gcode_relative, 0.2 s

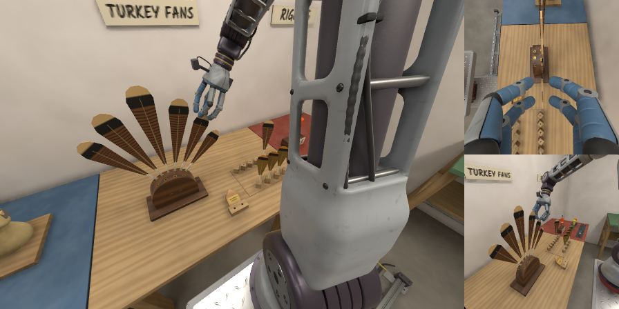R 748 -19 357, 1 50 -87, 100 -1 1, 23, tips 18 -20 146, 18 20 147, -18 20 146, -18 -19 146. Base. Camera 276 147 590, 65 -38 -65, -51 -86 0

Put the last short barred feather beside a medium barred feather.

G91 G1 X0.3 Y-0.6 Z0.6 A0.0 B0.0 C0.0 S25.0
M100 (thumb) 0.0 0.2 1.1
